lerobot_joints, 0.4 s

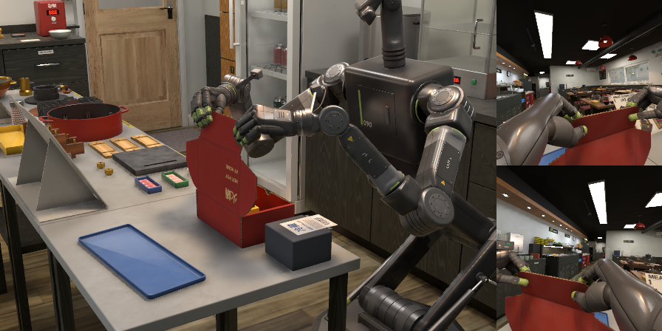R joints 57 28 -25 111 43 -53 46, 605 -71 1039, 42 71 -57, 80 1 60, 0, tips 16 41 124, 21 54 126, 5 52 124, -12 48 122, -27 49 110. L joints 57 29 -25 112 43 -52 46, 602 76 1040, 42 -71 -57, -80 0 -60, 0, tips 17 -41 124, 22 -53 126, 2 -50 125, -13 -47 121, -28 -49 110. Torso joints 183. Base. Camera 1339 1356 1443, -48 -82 -31, -86 51 -1
{"right_j1.pos": 56.9, "right_j2.pos": 27.8, "right_j3.pos": -24.8, "right_j4.pos": 111.2, "right_j5.pos": 42.6, "right_j6.pos": -52.6, "right_j7.pos": 45.7, "right_grip.pos": 0, "right_thumb_x.pos": 16.4, "right_thumb_y.pos": 41.4, "right_thumb_z.pos": 123.8, "right_index_x.pos": 20.8, "right_index_y.pos": 53.6, "right_index_z.pos": 126.4, "right_middle_x.pos": 5.0, "right_middle_y.pos": 51.9, "right_middle_z.pos": 124.3, "right_ring_x.pos": -12.0, "right_ring_y.pos": 48.2, "right_ring_z.pos": 121.7, "right_little_x.pos": -27.1, "right_little_y.pos": 48.9, "right_little_z.pos": 109.6, "left_j1.pos": 56.6, "left_j2.pos": 29.2, "left_j3.pos": -24.6, "left_j4.pos": 112.0, "left_j5.pos": 43.2, "left_j6.pos": -52.0, "left_j7.pos": 46.4, "left_grip.pos": 0, "left_thumb_x.pos": 16.7, "left_thumb_y.pos": -40.9, "left_thumb_z.pos": 123.6, "left_index_x.pos": 21.7, "left_index_y.pos": -53.4, "left_index_z.pos": 126.4, "left_middle_x.pos": 1.8, "left_middle_y.pos": -49.6, "left_middle_z.pos": 124.6, "left_ring_x.pos": -12.8, "left_ring_y.pos": -47.1, "left_ring_z.pos": 121.3, "left_little_x.pos": -27.8, "left_little_y.pos": -49.2, "left_little_z.pos": 109.6, "t1.pos": 183.1, "forward.pos": 0.0, "left.pos": 0.0, "turn_left.pos": 0.0}

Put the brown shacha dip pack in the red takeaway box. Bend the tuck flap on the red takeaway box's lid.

{"right_j1.pos": 46.1, "right_j2.pos": 28.5, "right_j3.pos": -24.5, "right_j4.pos": 114.4, "right_j5.pos": 35.1, "right_j6.pos": -31.5, "right_j7.pos": 36.5, "right_grip.pos": 0, "right_thumb_x.pos": 20.1, "right_thumb_y.pos": 79.1, "right_thumb_z.pos": 101.9, "right_index_x.pos": 18.7, "right_index_y.pos": 26.3, "right_index_z.pos": 112.3, "right_middle_x.pos": 5.0, "right_middle_y.pos": 45.8, "right_middle_z.pos": 121.2, "right_ring_x.pos": -10.7, "right_ring_y.pos": 40.8, "right_ring_z.pos": 117.8, "right_little_x.pos": -27.0, "right_little_y.pos": 48.8, "right_little_z.pos": 109.6, "left_j1.pos": 48.0, "left_j2.pos": 32.1, "left_j3.pos": -25.8, "left_j4.pos": 113.8, "left_j5.pos": 40.4, "left_j6.pos": -31.1, "left_j7.pos": 34.0, "left_grip.pos": 0, "left_thumb_x.pos": 17.7, "left_thumb_y.pos": -77.0, "left_thumb_z.pos": 102.6, "left_index_x.pos": 18.0, "left_index_y.pos": -25.8, "left_index_z.pos": 112.2, "left_middle_x.pos": 4.6, "left_middle_y.pos": -39.2, "left_middle_z.pos": 118.1, "left_ring_x.pos": -11.0, "left_ring_y.pos": -42.6, "left_ring_z.pos": 118.8, "left_little_x.pos": -27.8, "left_little_y.pos": -49.2, "left_little_z.pos": 109.6, "t1.pos": 182.5, "forward.pos": 0.1, "left.pos": 0.1, "turn_left.pos": 0.0}
